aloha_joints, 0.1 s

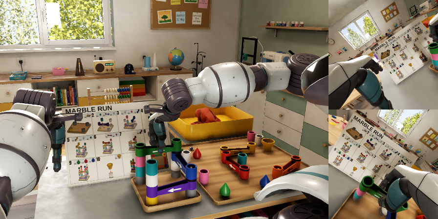R joints 146 18 -102 98 70 -82 93, 796 96 151, 0 0 -100, 98 -18 0, 19, tips 21 39 152, 34 78 154, 9 79 154. L joints 116 74 -62 101 81 -60 12, 807 445 205, 20 -6 -98, -94 26 -21, 119, tips 22 14 152, 30 -130 154, 6 -130 154. Torso joints 272. Camera -97 578 604, 83 -47 -29, -49 -87 1
[2.018, 1.285, -1.083, 1.755, 1.410, -1.040, 0.211, 1.00, 0.022, 0.014, 0.152, 0.030, -0.130, 0.154, 0.006, -0.130, 0.154, 2.544, 0.308, -1.785, 1.702, 1.223, -1.424, 1.616, 0.16, 0.021, 0.039, 0.152, 0.034, 0.078, 0.154, 0.009, 0.079, 0.154, 0.272]

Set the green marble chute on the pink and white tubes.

[2.018, 1.285, -1.083, 1.754, 1.410, -1.040, 0.210, 1.00, 0.022, 0.014, 0.152, 0.030, -0.130, 0.154, 0.006, -0.130, 0.154, 2.543, 0.308, -1.785, 1.701, 1.224, -1.423, 1.616, 0.03, 0.022, 0.052, 0.148, 0.033, 0.072, 0.152, 0.009, 0.072, 0.151, 0.272]
